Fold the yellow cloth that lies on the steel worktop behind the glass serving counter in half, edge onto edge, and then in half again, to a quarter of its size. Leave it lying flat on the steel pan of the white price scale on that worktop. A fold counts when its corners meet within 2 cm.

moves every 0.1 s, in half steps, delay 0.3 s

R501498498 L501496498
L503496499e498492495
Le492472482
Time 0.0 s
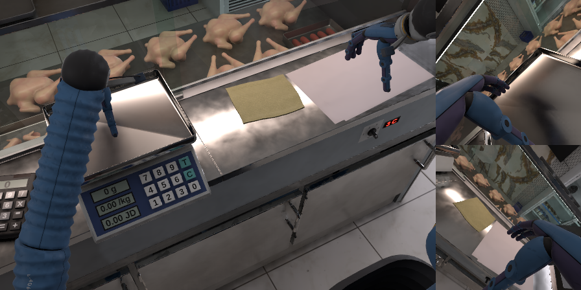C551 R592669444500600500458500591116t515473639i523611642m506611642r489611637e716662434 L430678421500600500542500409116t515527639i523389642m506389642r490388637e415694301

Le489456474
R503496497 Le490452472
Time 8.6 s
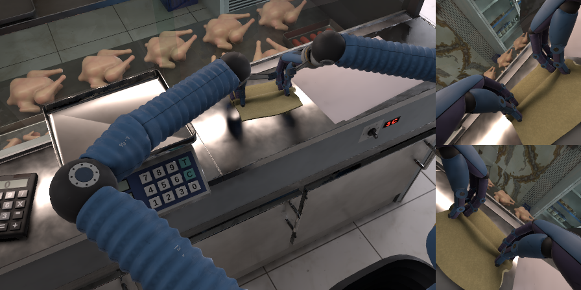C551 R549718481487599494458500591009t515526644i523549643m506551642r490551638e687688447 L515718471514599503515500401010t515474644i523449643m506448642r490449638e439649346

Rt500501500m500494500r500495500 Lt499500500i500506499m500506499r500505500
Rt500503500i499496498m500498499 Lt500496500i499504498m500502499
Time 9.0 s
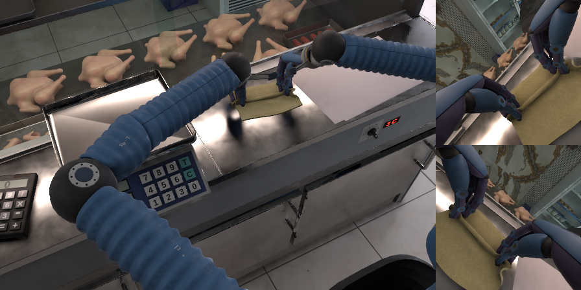C551 R549718481487599494458500591004t515527644i524545643m506546643r490545638e687688447 L515718471514599503515501401004t515473644i524455643m506454643r490456638e439649346

R501468496t501519499i497489495 L499468497t501481499i497509495
R501452496e492478503 L500452496
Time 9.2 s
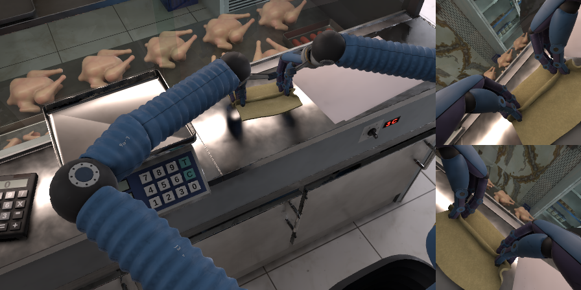C551 R549718481487599494458500591004t515526644i524544643m506545643r490542638e687688447 L515718471514599503515501401004t515474644i524455643m506455643r490458638e439649346

R496438499504498501500e490474503 L498438495504498501500e507474494
R489426500509494504500e488474504 L492426493509494504500t501482499e501466487
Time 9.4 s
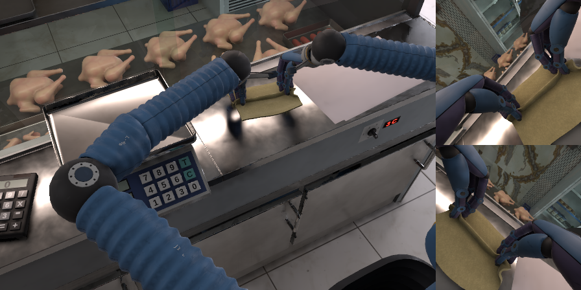C551 R550717481487599494458500591002t515527644i524544643m506545642r490542638e687687447 L515717472514599502515500401003t515472644i523455643m506454642r490458638e439648346

R481432505516488504500e488480504 L486430488515486506500e496470479
R475452509523482507500t501518499 L480452485522480509500e493480480
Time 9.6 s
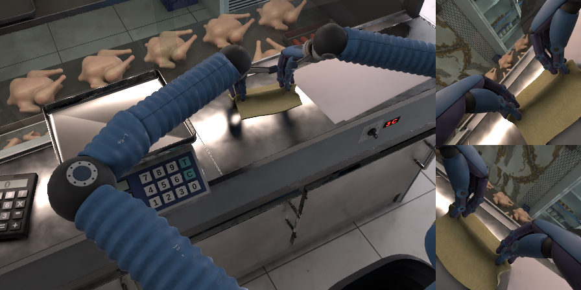C551 R550712481487599495458499591002t515528644i525544643m506545642r490542638e687685447 L515712471514599503515501401003t515472644i523455643m506454642r490458638e439647346

R470470511526478510500 L480472485526480510500e492488482
R470480511527476513500 L480482485528478511500
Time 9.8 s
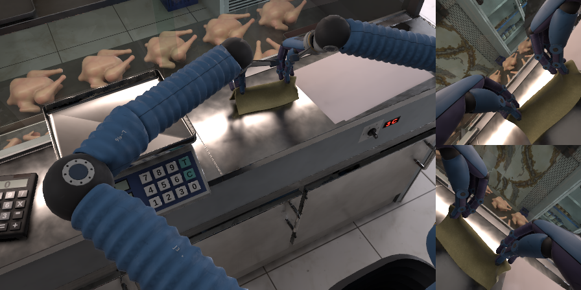C551 R548704482486599498456495590002t515528644i525544643m506545642r490542638e686682447 L514704471512599508518505402003t515472644i523455643m506454642r490458638e439642344

R470488511526476515500 L482488486527478513500m500506497
R469492513526478515500 L482490486524478514500
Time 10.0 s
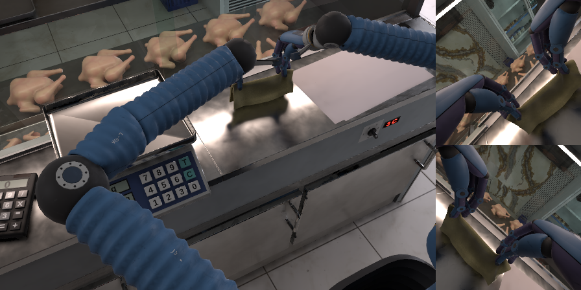C551 R545700484483598506450486585002t516528644i525544643m506545642r490542638e686680447 L512700470508598517525514404002t515472644i523455643m506454643r490458638e438639341

R469494513526478517500 L484492487524478516500
R467496513525476519500 L483496489525478519500i497511495e504504510
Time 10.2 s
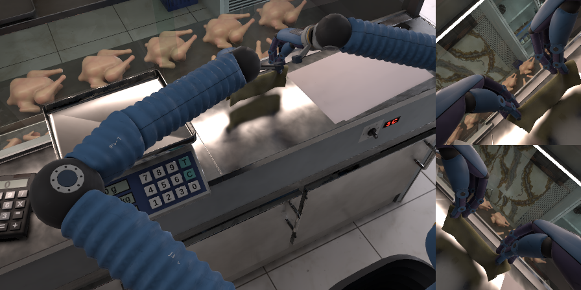C551 R541698486478597514443476579002t516528644i525544643m506545642r490542638e686681447 L510698469502596527532525409002t515471644i523454643m506453643r490458638e437638339

R472496510521480517500 L487496490522480515500e510504517
R477496508518484514500t500518499 L490496492516484513500e510504517
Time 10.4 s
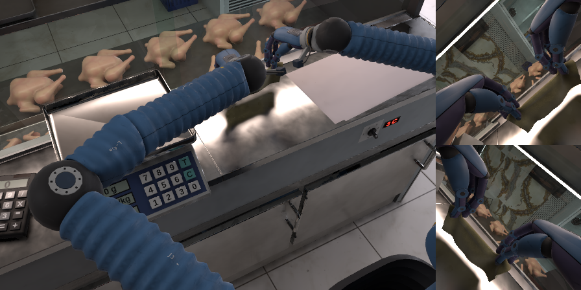C551 R537697488470593522438464570002t516528644i525544643m506545642r490542638e687685447 L507697469493593537539537415002t515471644i523454643m506453643r490458638e436639338

R486496503511490509500m500495498 L494498493510490508500
R494498500
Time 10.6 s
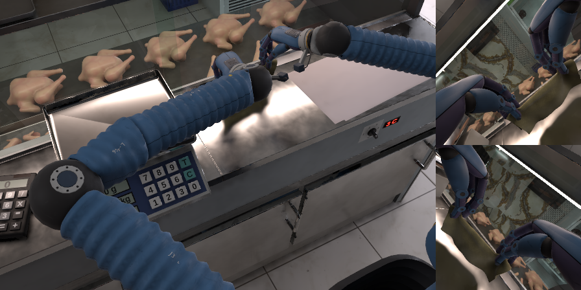C551 R534697489464590525436456563002t516528644i525544643m506545642r490542638e688687447 L505697468486589543541544421002t515471644i523454643m506453643r490458638e437639338

R498496499501498503500m500495497
R499496497 L499496497
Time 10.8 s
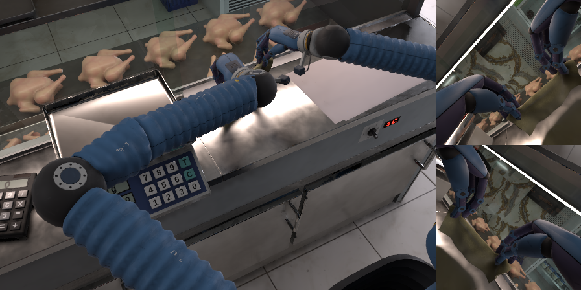C551 R532697490459587529435450557001t516528644i525544644m506545642r490542638e688689446 L504697468480586546544550425002t515471644i523454643m506453643r490458638e437639339

hold
hold
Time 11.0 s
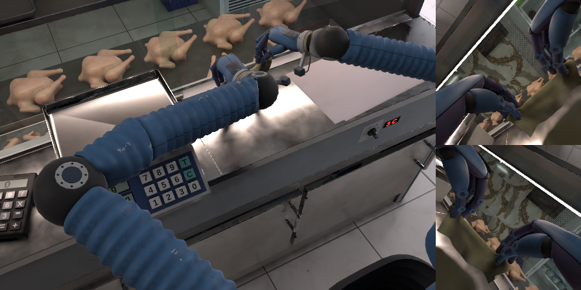C551 R531697491458586529435449556001t516529645i525544644m506545643r490542638e688690446 L504697468479586547544551426002t514471644i523454643m506453643r490458638e438639340

hold
hold
hold
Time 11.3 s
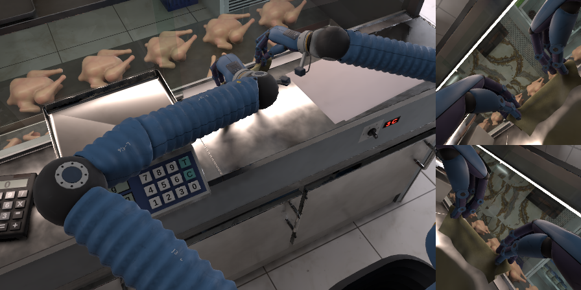C551 R531697491457586529435449556001t516529645i525544644m506545642r490542638e689690446 L504697468479586547544551426002t514471644i523454643m506453643r490458638e438639340

R510502485502500501500 L509502484502500501500
R520508471e523508492 L520506471
R532512459502500501500e535512488 L532512459503500503500
R540514454504500501500e541516484 L541516452
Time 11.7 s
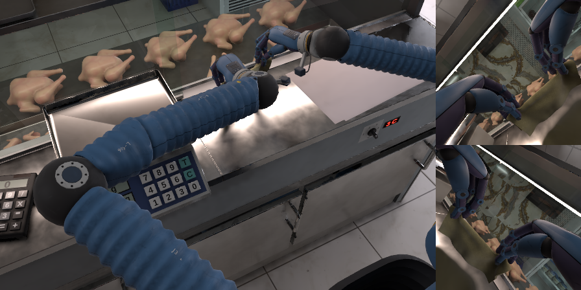C551 R531697491457586529435449556001t516529645i525544644m506545642r490542638e689690446 L504697468479586547544551426002t514471644i523454643m506453643r490458638e438639340

R542522448e546522482 L543522446501500503500
R542518448501500503500e547518480 L542518448
